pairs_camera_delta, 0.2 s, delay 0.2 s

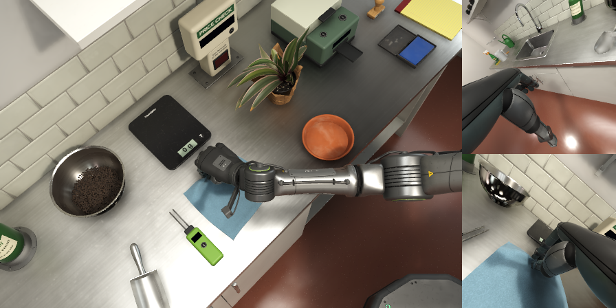R -67 56 1166, -17 23 96, -76 -65 2, 0, tips 19 44 149, 25 61 150, 10 61 151, -15 58 145, -33 59 130. L -9 625 687, 8 42 90, 100 -2 -8, 114, tips 18 13 147, 25 -124 148, 5 -124 149, -15 -125 145, -33 -123 122. Camera 2009, -8 -42 -90

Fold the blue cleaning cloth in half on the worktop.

R: position x=+9 y=+4 z=-10 rotation rx=+11.5 ry=-13.2 rz=+5.3 thumb thumb_x=+5 thumb_y=+44 thumb_z=-23 index index_x=-3 index_y=-25 index_z=-12 middle middle_x=-5 middle_y=-16 middle_z=-9 ring ring_x=+0 ring_y=+0 ring_z=+0 little little_x=+0 little_y=+0 little_z=+0 | L: position x=+0 y=+0 z=+0 rotation rx=+0.0 ry=-0.1 rz=+0.0
